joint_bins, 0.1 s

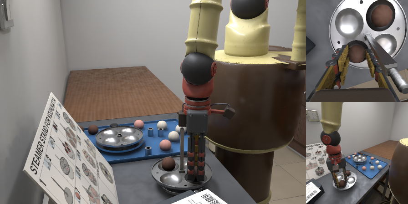R joints -37 28 41 95 0 16 67, 420 295 62, 0 0 -100, -50 -86 0, 38. Torso joints 358. Camera 800 912 490, -37 -88 -31, -92 39 -2

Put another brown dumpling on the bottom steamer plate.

128 129 128 128 128 128 128 67 128
